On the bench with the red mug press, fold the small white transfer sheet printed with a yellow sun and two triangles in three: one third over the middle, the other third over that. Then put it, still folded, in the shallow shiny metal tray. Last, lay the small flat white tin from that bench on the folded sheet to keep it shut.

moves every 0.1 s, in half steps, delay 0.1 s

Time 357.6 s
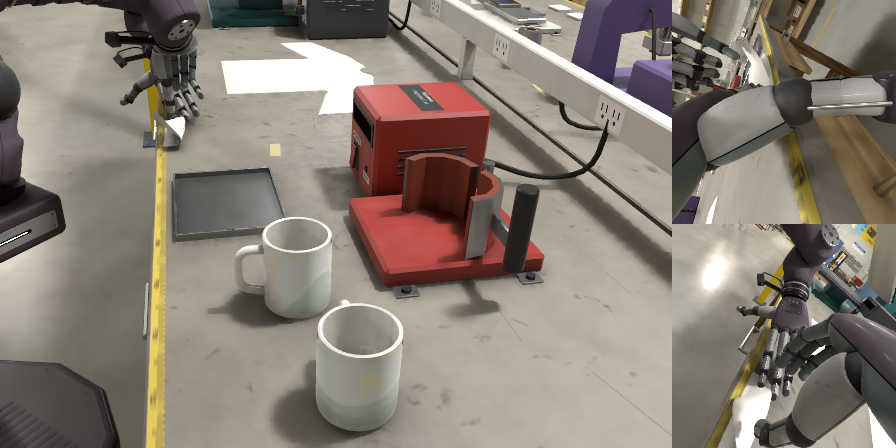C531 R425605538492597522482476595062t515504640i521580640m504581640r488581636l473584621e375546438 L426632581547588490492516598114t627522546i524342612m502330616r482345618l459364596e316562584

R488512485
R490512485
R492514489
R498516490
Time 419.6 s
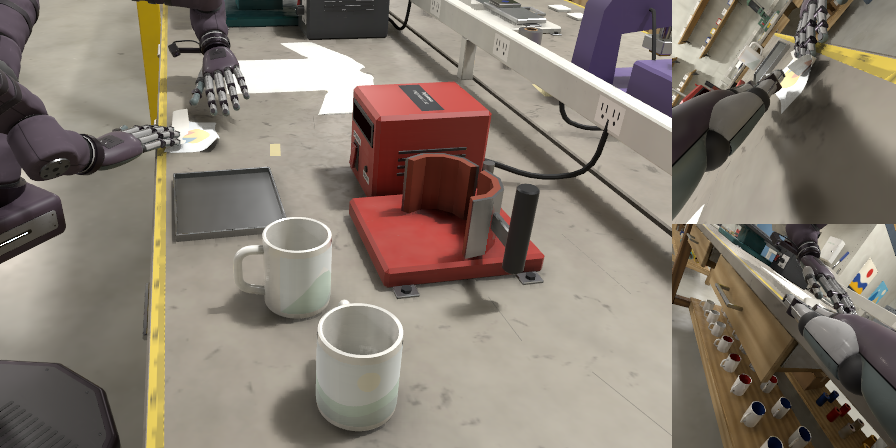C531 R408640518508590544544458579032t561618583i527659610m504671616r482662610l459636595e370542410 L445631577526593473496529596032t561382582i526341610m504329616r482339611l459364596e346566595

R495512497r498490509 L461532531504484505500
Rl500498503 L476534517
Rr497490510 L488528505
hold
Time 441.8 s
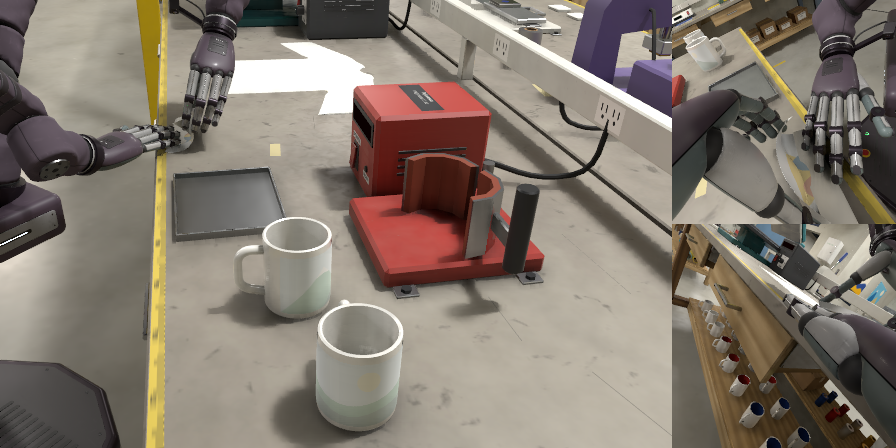C531 R408640518509589544544457579032t561618583i527659610m505671616r482661611l459636596e370542410 L439613538468594490496509600104t515518640i521399641m504398641r488397636l472395621e372535575

Rr499488512 L520498501498500538500
L518498500498500533500
Rl499498503 L513500500499500527500
L511498501500500521500
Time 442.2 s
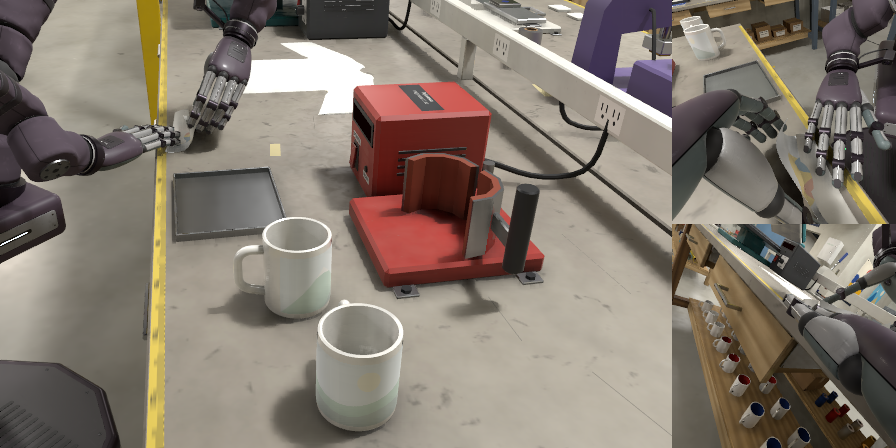C531 R408640518508589544544457579032t561618583i527659610m505671616r482661611l459636596e370542410 L441612538452587489494509599105t515518640i521398641m504398641r488397636l472395621e381539576

hold
L503498499
hold
hold
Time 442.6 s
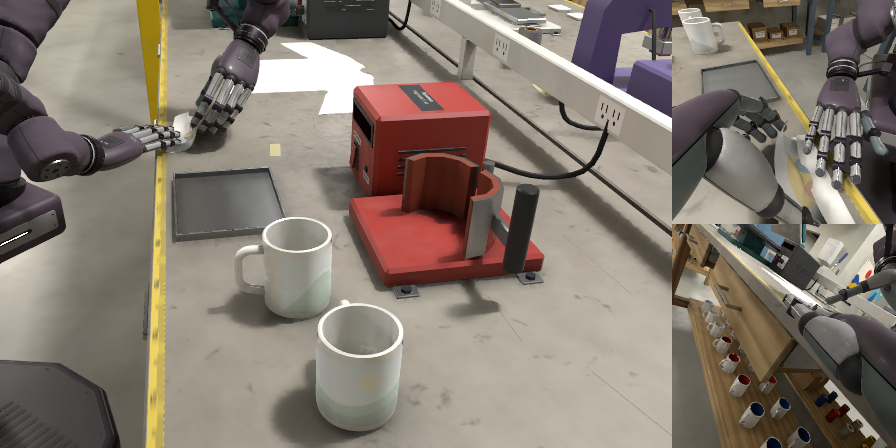C531 R408640518509589544544457579032t561618583i527659610m505671616r482661611l458636596e370542410 L442612538444582489493508599105t515518640i521398641m504398641r488397636l472395621e386543577

hold
L500498500501502498500t500498500i500502500m500502500r500502500l500502500
L504498500502506496500t500492501i500501500m500501500r500506500l500505500
Rl500497503 L510498498503510495500t500492502i500504500m500502500l500505500
L513498498503516490500t500498500i500504500m500505500
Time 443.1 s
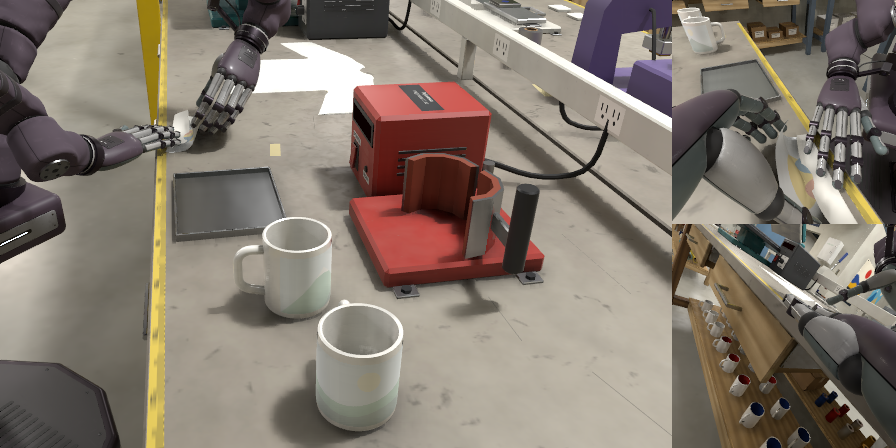C531 R408640518509589544544457579032t561618583i527659610m505671616r482661611l458636596e370542410 L443612538444583490494508600098t515513640i521399641m504399641r488401636l472400621e386543577

L517498498502520488500t500500499i500505500r500505500l500504500
L521498500499526484500i500505500m500505500r500505500l500504500
Rl501498503 L522498500496528482500t500498499i500505500m500505500e522516500
L525498500491528482500t500497500i500504500
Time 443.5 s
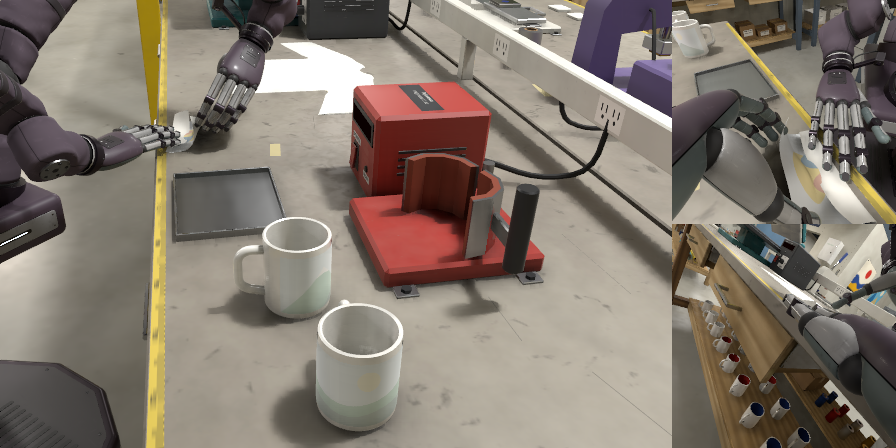C531 R408640518509589544544457579032t561618583i527659610m505671616r482661611l458636596e370542410 L446612538448585496503507600092t515511640i521405641m504404640r488406636l472404621e388544577

L522504500484524483500t500494501i500504500m500502500r500504500l500504500
L521508500479520484500t500483502i500510500m500505500r500505500l500505500
L512514502473512488500t500496500i500502500m500502500r500505500l500505500
L507516504472504490500t500504499i500497500m500499500r500497500l500497500
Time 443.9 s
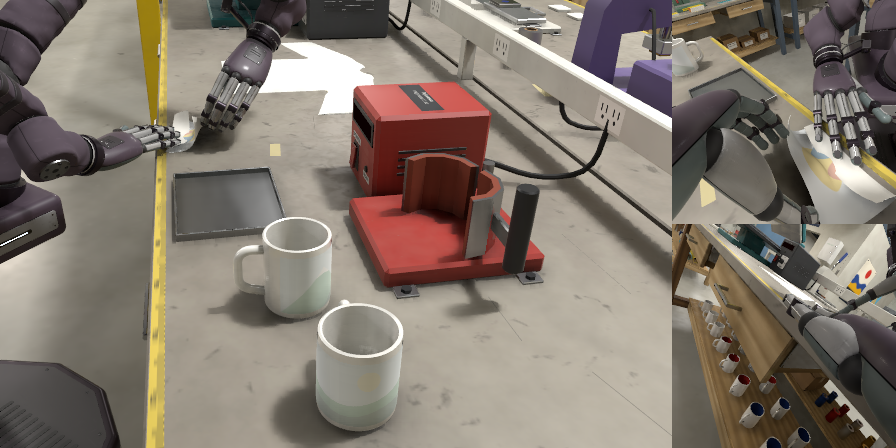C531 R408640518509589544544457579032t561618583i527659610m505671616r482661611l459636596e370542410 L450613538456590495519514597072t515499641i521414641m504410641r488412636l472409621e392550579

Rl500497503 L502516505472496492500m500498500
L501512507476492494500
L499510506481490497500
L497506505487490500500
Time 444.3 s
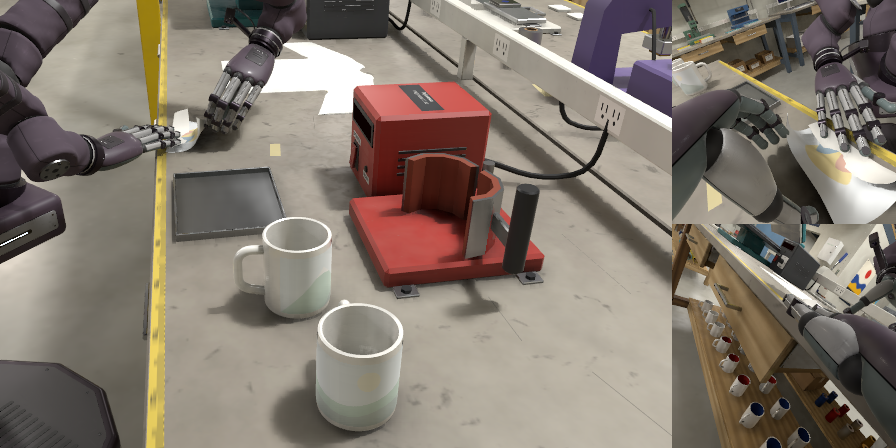C531 R408640518509589544544457579032t561618583i527659610m505671616r482661611l459636596e370542410 L451616539460590482519527594083t515507640i521409641m504409641r488408636l472406621e390555584

Rr498488512l500497502 L496504503
hold
L498500499
L498500499498500499500
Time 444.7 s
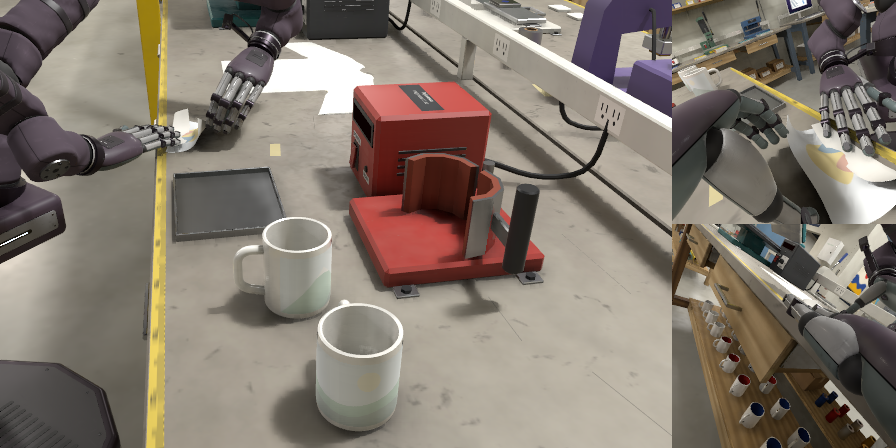C531 R408640518509589544544457579032t561618583i527659610m505671616r482661611l459636596e370542410 L451616539461589477515531594084t515507640i521409641m504409641r488408636l472406621e389557585

Rl500497503
Rl500497504
L498498499500500500500m500509500
Rl500498503 Lm499509501
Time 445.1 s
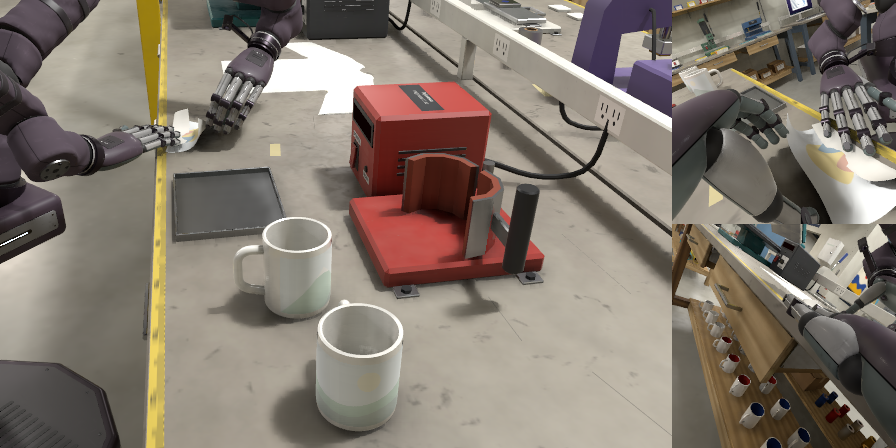C531 R408640518509589544544457579032t561618583i527659610m505671616r482661611l459636596e370542410 L451617539461589476515532594084t515507640i521409641m504409641r488408636l472406621e389557585

Lm498506503
Lm499506503
Lm500506503
Lm500508502
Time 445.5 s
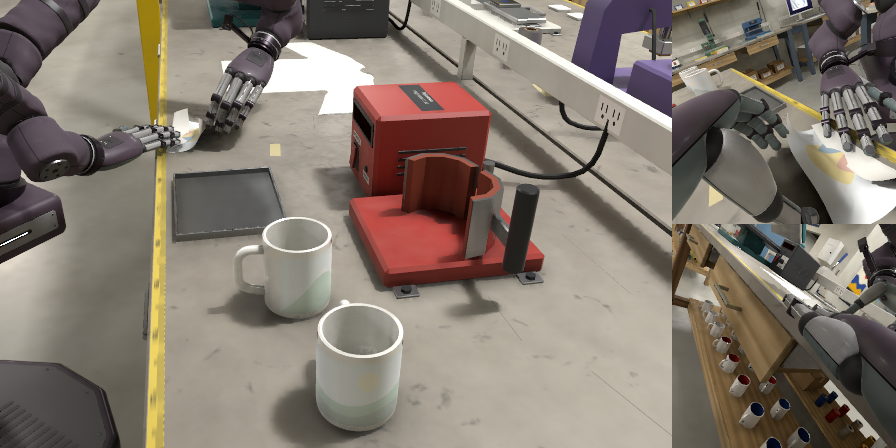C531 R408640518509589544544457579032t561618583i527659610m505671616r482661611l458636596e370542410 L451617539461589476515532594078t515507640i521409641m503419644r488408636l472406621e389557585

Rl501498503 Lm500509501
Lm500510500
Lm501511499
Lm501511498
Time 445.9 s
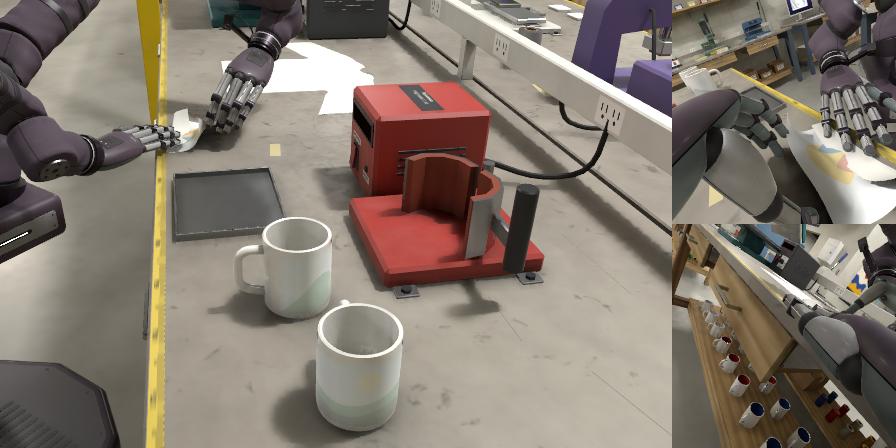C531 R408640518509589544544457579032t561618583i527659610m505671616r482661611l459636596e370542410 L451617539461589476515532594073t515507640i521409641m503431645r488408636l472406621e389557585

Lm501511498
Lm500510498
Lm500510497
Lm500507498
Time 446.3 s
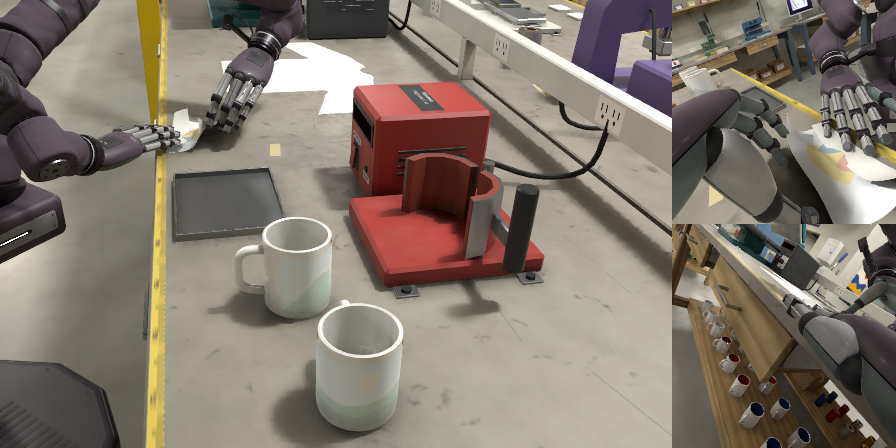C531 R408640518509589544544457579032t561618583i527659610m505671616r482661611l459636596e370542410 L451617539461589476515532594066t515507640i521409641m504443643r488408636l472406621e389557585

hold
Rl500497503
L498498499499500502500
Rr499488512 L496500498496498503500
L495500497495498506500
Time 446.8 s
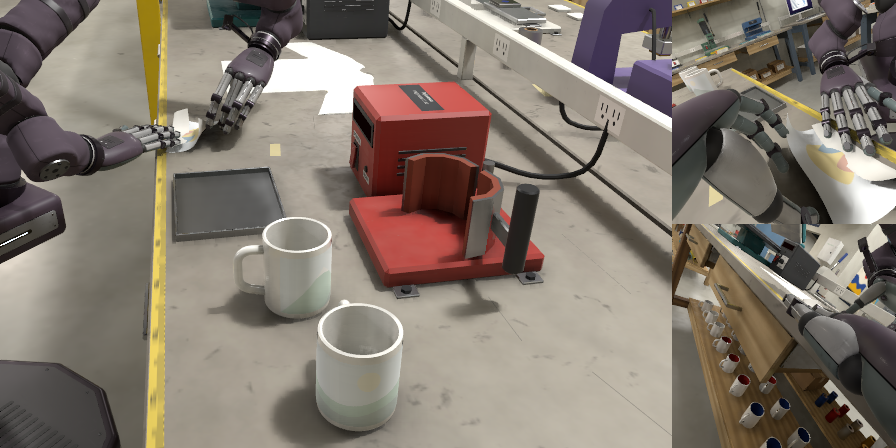C531 R408640518509589544544457579032t561618583i527659610m505671616r482661611l459636596e370542410 L451617539461589476515532594063t515507640i521409641m504450641r488408636l472406621e389557585

Rl500497502 L493502496494496508500
L491500495496496512500
L490500493497494514500
L489498492501496516500
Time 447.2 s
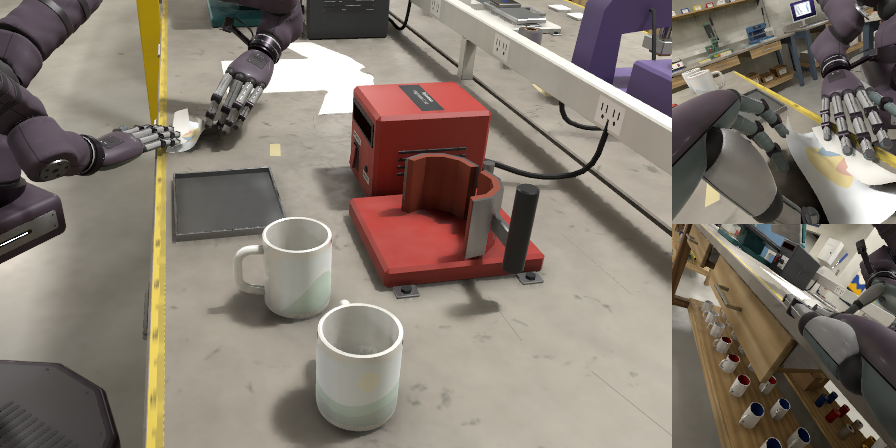C531 R408640518509589544544457579032t561618583i527659610m505671616r482661611l459636596e370542410 L450617539458587473513535593063t515507640i521409641m504450641r488408636l472406621e390559586

Rl500498503 L488496493504496518500
L489494494510496516500
L489494494514498516500
L491492495515498515500
